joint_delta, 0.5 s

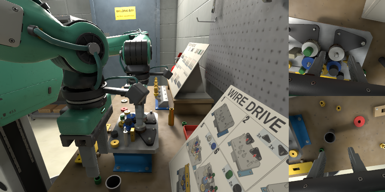R joints 123 39 -125 112 110 -70 50, 534 -188 163, 0 0 -100, 21 -98 0, 48. L joints 97 23 -95 101 -85 86 -91, 551 35 136, 0 0 -100, 21 -98 0, 49. Torso joints 569. Base. Camera 693 -382 379, -27 90 -36, 96 28 -4

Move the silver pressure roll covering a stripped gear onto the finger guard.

L492499494500490494502500 B500500500
